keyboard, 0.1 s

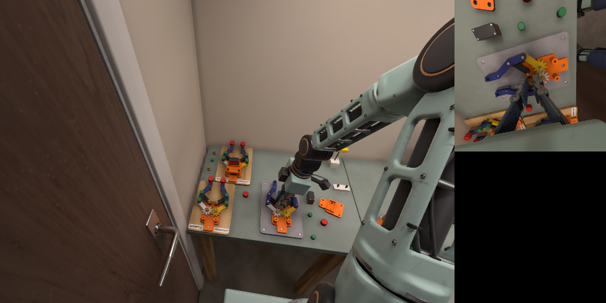R 189 687 406, -15 99 2, -15 0 -99, 13. Base. Camera 1536, 0 73 69, 100 0 0

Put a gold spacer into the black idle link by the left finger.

> z14
